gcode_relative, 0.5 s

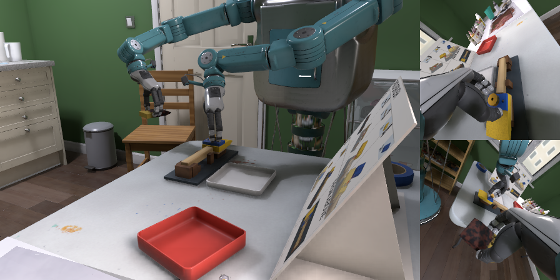R 504 -313 852, 0 0 -100, 17 98 0, 51, tips 15 13 125, 21 78 126, 4 78 125. L 494 -50 817, 0 0 -100, -64 -77 0, 45, tips 15 -17 124, 21 -77 125, 4 -77 125. Base. Camera 1188 586 1098, -70 -65 -30, -68 73 -2

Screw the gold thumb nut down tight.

T1 G91 G1 X0.0 Y0.0 Z0.0 A0.0 B0.0 C0.0 S35.6
T2 G91 G1 X0.0 Y0.0 Z0.0 A0.0 B0.0 C0.0 S28.1
T2 M100 (thumb) -0.1 -10.9 0.0
T2 M100 (index) 0.0 9.7 0.5
T2 M100 (middle) 0.0 9.6 0.0
